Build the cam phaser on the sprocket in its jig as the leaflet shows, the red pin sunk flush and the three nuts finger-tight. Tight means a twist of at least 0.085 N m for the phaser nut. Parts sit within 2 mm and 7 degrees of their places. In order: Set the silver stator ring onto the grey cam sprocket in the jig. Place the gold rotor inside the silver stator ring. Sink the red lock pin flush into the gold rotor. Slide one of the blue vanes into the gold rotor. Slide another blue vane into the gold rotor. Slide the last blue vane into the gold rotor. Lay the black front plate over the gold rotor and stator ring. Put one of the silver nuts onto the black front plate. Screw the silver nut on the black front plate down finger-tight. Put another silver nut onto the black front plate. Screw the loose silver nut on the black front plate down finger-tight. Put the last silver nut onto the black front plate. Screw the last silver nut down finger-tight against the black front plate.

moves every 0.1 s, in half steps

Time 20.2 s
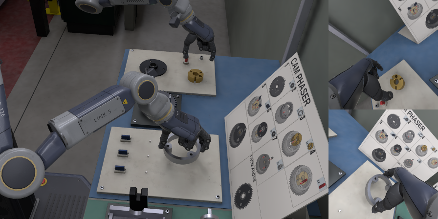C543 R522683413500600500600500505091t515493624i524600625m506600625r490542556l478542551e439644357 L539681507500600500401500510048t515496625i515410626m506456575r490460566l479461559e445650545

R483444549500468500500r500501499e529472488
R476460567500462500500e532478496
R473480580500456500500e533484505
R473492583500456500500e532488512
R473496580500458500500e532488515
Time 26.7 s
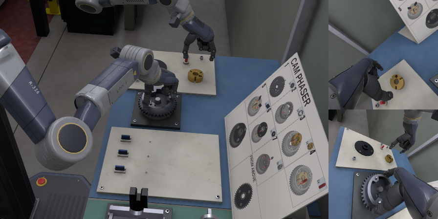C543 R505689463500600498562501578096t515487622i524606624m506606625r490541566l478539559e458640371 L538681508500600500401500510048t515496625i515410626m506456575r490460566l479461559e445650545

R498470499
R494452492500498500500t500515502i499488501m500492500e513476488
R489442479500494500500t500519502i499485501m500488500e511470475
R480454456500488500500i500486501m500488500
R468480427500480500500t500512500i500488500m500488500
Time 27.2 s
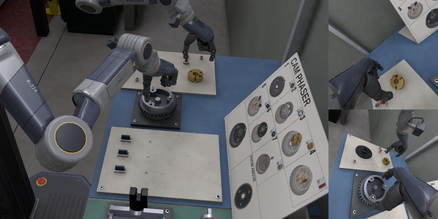C543 R504678458501600499558501581075t515504625i523592625m506595625r490541566l478539559e459635365 L539681508500600500401500510048t515496625i515410626m506456575r490460566l479461559e445650545

R460498406500474500500t500513500i500488500m500488500
R456504398502472501500t500514500i500489500m500488500e427484423
R456506398502470501500t500512500i500488500m500488500
R458506399502468501500t500510500i500488500m500488500
R459506401500468503500t500509500i500488500m500488500
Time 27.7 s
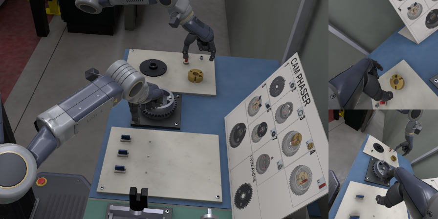C543 R493678431501600500534500594039t515521625i524573626m506577625r490541566l478539559e438632345 L538681507500600500401500510048t515496625i515410626m506456575r490460566l479461559e445650545

R459506401499468502500t500509500i500489500m500488500
R460508403499470502500t500503500i500494500m500493500
R463506412500476503500t500504500i500496500m500494500e443482477
R470514428500482503500t501503499i500497499m500498499e458486484 L497506495
R477528448499486502500t501512497i499494498m500495498r500500498l501500499 L495522485
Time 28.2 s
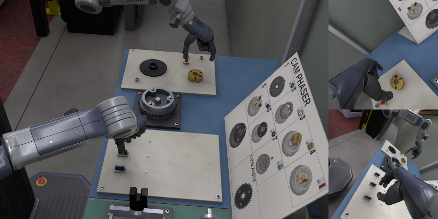C543 R483681406500600500511500599019t515530624i524563625m506564625r490541566l478539559e420628337 L538681507500600500401500510048t515496625i515410626m506456575r490460566l479461559e445650545

R485534468500490500500t500502499i500499499m500498499r500499500l501500500 L496532480
R493536486t501507498i500497499m500496499r500500499l500500499 L499534486e495506493
R497528497t500495501i501504501m500502501r500500501l500500501 L498526493
Rt500501500i500500501m500499500l500500501 L497510500
Rt499495502i500503501m500502501
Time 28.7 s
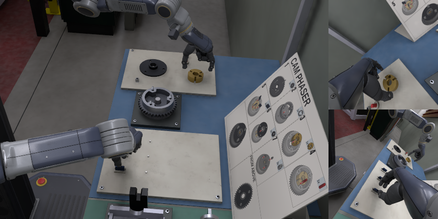C543 R482688402500600500506500600013t515534623i524561625m506562625r490540565l479539559e417630338 L538688504500600500401500510048t515496625i515410626m506456575r490460566l479461559e444652543

R499498502
hold
L497506500
L495516503
L495522503500502500500
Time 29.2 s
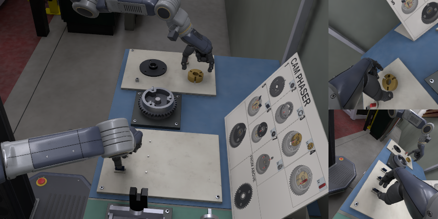C543 R482688402500600500506500600017t515531625i524563625m506563625r490540566l479539560e417630338 L538690504500600500401500510048t515496625i515410626m506456575r490460566l479461559e443653543

L496522502
L496520502
L499516502
L499510502
hold
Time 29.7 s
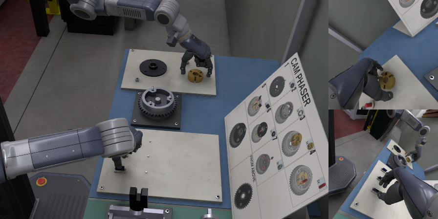C543 R482688402500600500506500600017t515531625i524563625m506563625r490540566l479539560e417630338 L538695504500600500401500511048t515496625i515410626m506456575r490460566l479461559e441654541

hold
Lt500497500i500503500
Lt500496500i500504500
Li500504500
Lt500496500i500504500
Lt500496500i500504500
Li500504500
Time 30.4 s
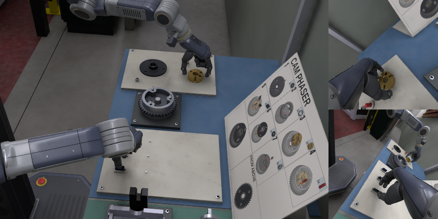C543 R482688402500600500506500600017t515531625i524563625m506563625r490540566l479539560e417630338 L538695504500600500401500511040t515491625i515416626m506456575r490460566l479461559e441654541

Lt500497500i500504500
Lt500497500i500505500
Lt500497500i500505500
Lt500497500i500505500
Lt500501500i500501500
Lt500494499i501507499m500500499l500500499
Lt501487499i502513498m500500497r500500497l500500498
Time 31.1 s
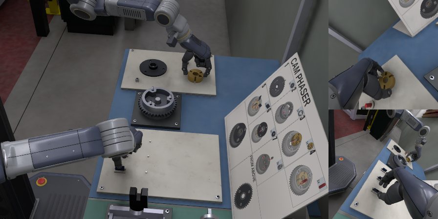C543 R482688402500600500506500600017t515531625i524563625m506563625r490540566l479539560e417630338 L538695504500600500401500511034t515488624i515422626m506456574r490460566l479461559e441654541

Lt501482498i502518497l501500497
Lm500500497r500500497
Lt501482497i501519496m500500497r500500497l501499497
Lm500500497r500500497
Lm500500497r500500497l500500498
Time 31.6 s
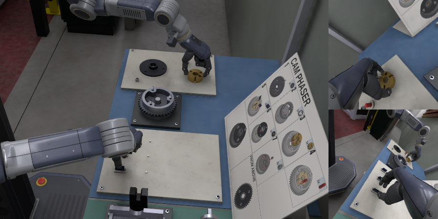C543 R482688402500600500506500600017t515531625i524563625m506563625r490540566l479539560e417630338 L538695504500600500401500511032t515486624i514423625m506456569r490460561l479460555e441654541

Li502518497m500500497r500500497l500500498
L497496500
L497486500m500500497r500499498l500499498
L497474500
L497462500501506498500m501500497r500499498
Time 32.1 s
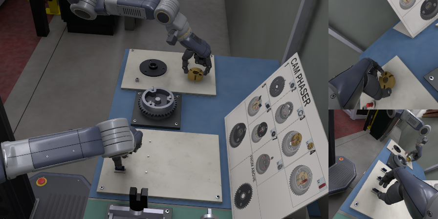C543 R482688402500600500506500600017t515531625i524563625m506563625r490540566l479539560e417630338 L537693504500600500401500511032t515486624i514423625m506456565r491460558l479460552e441654542

L497452497500512500500
L489444491500524500500m500499498r499499499l500499499e516478524
L482442481498536499500e515474529
L471444469500548500500e515472529
L463450457500558500500r500498499e519472524
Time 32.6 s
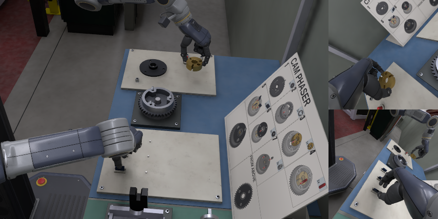C543 R482688402500600500506500600017t515531625i524563625m506563625r490540566l479539560e417630338 L534679500501600500408501539032t515486624i514423625m506455563r490459557l478459551e445648548

L457466449500564500500
L451484444500568500500
L449496440499568502500
L451500441499568502500
L451500444500566500500
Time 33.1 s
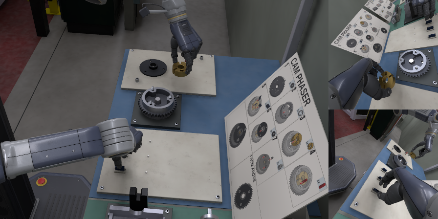C543 R482688402500600500506500600017t515531625i524563625m506563625r490540566l479539560e417630338 L521675484500600500449500586032t515486624i514423625m506455563r490457556l478459551e449644550

L452500445500562500500e532484491
L454500446499554502500e535484488
L458500450499546502500e530488484
L463500457500538500500e526492483
L465500461500530500500
